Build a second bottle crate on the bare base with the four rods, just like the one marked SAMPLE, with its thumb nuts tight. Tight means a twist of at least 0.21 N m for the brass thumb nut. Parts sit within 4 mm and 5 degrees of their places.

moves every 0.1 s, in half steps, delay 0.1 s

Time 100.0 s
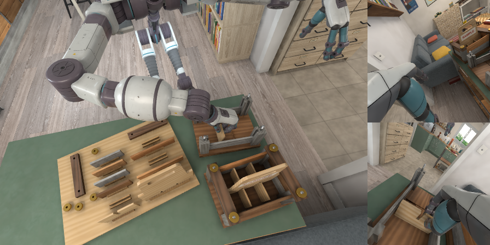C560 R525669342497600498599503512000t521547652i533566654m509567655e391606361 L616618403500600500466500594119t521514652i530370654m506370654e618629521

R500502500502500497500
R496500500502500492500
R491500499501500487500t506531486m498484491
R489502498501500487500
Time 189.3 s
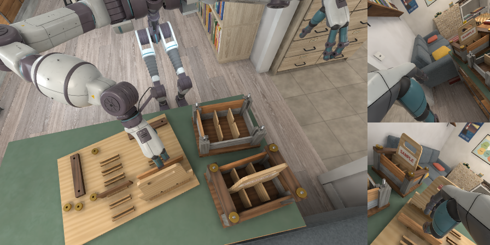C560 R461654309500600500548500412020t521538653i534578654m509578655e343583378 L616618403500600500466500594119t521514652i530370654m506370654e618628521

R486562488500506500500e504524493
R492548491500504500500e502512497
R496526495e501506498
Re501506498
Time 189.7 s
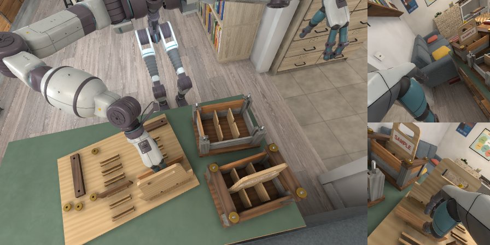C560 R458667306500600501543501410020t521538653i534578654m509578655e344588376 L616618403500600500466500594119t521514652i530370654m506370654e617628521

hold
hold
R501508498498502499500
R500514496
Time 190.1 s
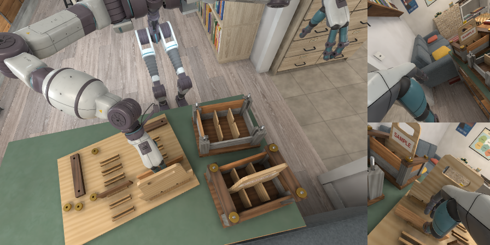C560 R458668306500600501543501410020t521538653i534578654m509578655e344589376 L616618403500600500466500594119t521514652i530370654m506370654e617628522

R499530497
R500542500t500502500i500498500m500498500
R500546500t500505500i500495500m500495500
R500538500t500505500m500495500
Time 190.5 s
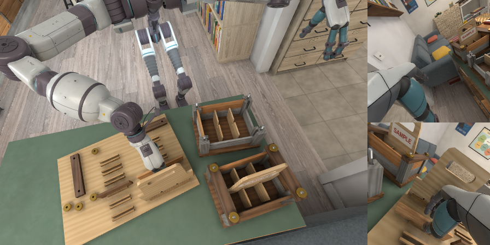C560 R458674305500600500543500409019t521538653i534578655m509578655e344592375 L616618403500600500466500594119t521514652i530370654m506370654e617628522

R500524500t500505500i500495500m500495500e504502498
Rt500505500i500495500m500495500e503494499
Rt500504500i500495500m500495500
Rt501500500i499494500m500497500
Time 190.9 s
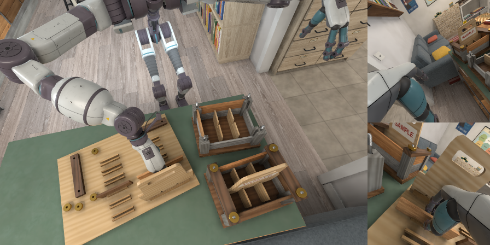C560 R458680305500600500543500409008t521544653i534572655m509572655e345594375 L616618403500600500466500594119t521514652i530370654m506370654e617628521

Rt501505498i499498499m500498498
R500498500t501514496i498495498m500495497
R500476500t502522492i498493496m499492495
R500452500t502522492i498491496m499491496
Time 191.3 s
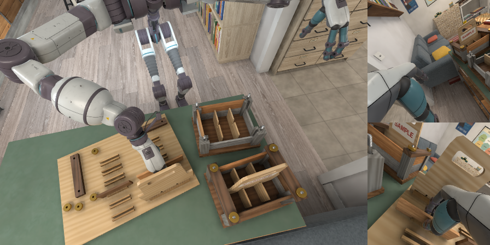C560 R458680305500600500542500409005t521544653i534570655m509570654e345593375 L616618403500600500466500594119t521514652i530370654m506370654e617628522

R502440501i498490496m499490495
R499446502i498489496
R500466500t502520493
hold
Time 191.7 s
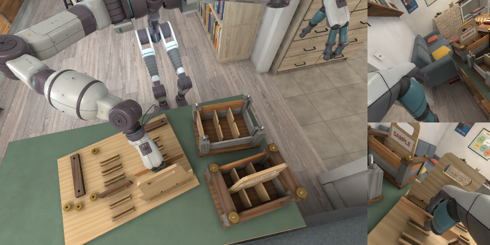C560 R458668305500600500542500409003t521546653i533570654m509570654e343590376 L616618403500600500466500594119t521514652i530370654m506370654e617628522

hold
hold
R506474501500502500500e507482500
R516444505e508466502
